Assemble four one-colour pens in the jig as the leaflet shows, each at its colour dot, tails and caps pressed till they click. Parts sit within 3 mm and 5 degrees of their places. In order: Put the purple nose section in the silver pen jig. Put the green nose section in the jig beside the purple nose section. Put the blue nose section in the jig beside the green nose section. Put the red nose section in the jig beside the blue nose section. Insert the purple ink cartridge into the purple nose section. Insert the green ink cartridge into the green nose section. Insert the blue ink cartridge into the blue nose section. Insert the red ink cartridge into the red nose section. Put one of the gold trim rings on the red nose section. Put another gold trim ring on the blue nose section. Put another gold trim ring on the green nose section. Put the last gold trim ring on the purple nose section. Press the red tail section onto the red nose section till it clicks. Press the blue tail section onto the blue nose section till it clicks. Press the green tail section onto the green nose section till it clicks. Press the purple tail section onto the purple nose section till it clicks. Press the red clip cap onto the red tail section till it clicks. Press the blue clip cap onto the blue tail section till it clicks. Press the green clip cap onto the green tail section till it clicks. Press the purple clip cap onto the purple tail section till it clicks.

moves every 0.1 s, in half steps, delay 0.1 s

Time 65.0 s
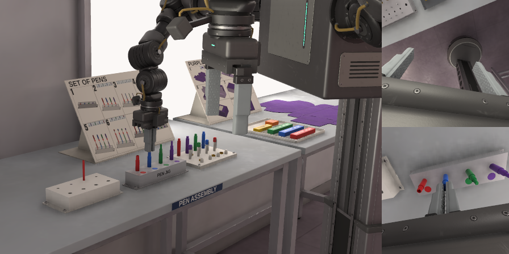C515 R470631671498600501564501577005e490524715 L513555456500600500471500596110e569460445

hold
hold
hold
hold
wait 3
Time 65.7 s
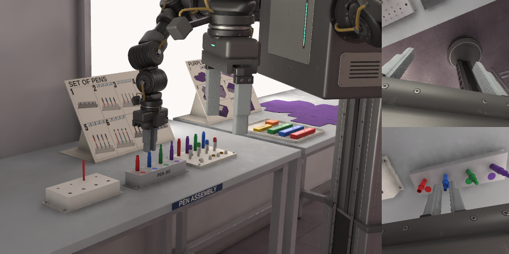C515 R470631671498600501564501577020e490524715 L513555457500600500471500596110e569460445

R500496500
R500480500
R497460497
R481446484
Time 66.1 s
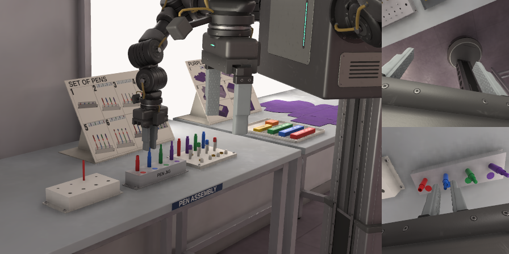C515 R470629671498600501564501577020e490523716 L513555457500600500471500596110e569460445

R460446469
R433464449500500498500
R416486435
R407500427e424496416
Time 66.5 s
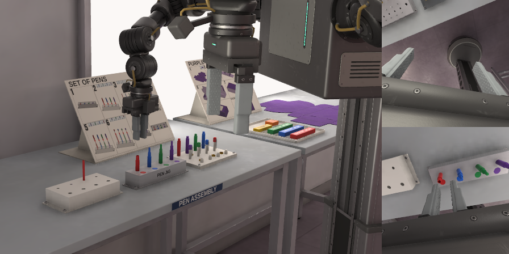C515 R459620662499600500564500577020e482519708 L513555457500600500471500596110e569460445

R405502426e429496411
R405498428e437498411
R407498427498500500500e442504408
R409500429e447508405
